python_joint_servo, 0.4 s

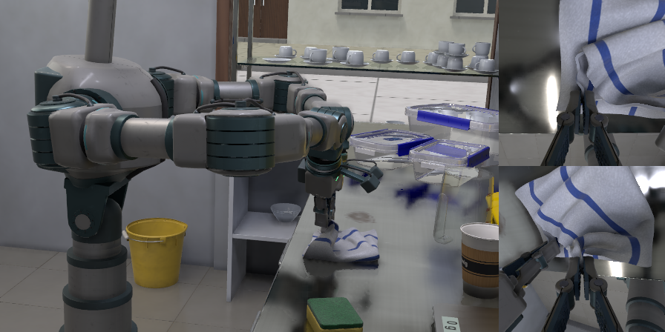R joints 102 25 -97 104 -79 59 -90, 457 49 66, -1 43 -90, -23 -88 -42, 2. L joints 95 41 -92 111 -91 84 -109, 462 134 22, 0 -6 -100, 2 -100 6, 2. Torso joints 286. Base. Camera 565 -1333 501, -18 96 -24, 98 19 3
right.servo_j([1.778, 0.430, -1.696, 1.813, -1.383, 1.038, -1.576])
right.gripper.move(0.002)
left.servo_j([1.651, 0.710, -1.612, 1.930, -1.581, 1.474, -1.904])
left.gripper.move(0.002)
torso.move(0.286)
base.move(0.000, 0.000, 0.000)

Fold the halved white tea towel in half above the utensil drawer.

right.servo_j([1.809, 0.477, -1.695, 1.916, -1.392, 1.022, -1.563])
right.gripper.move(0.000)
left.servo_j([1.543, 0.894, -1.514, 1.992, -1.492, 1.252, -2.056])
left.gripper.move(0.001)
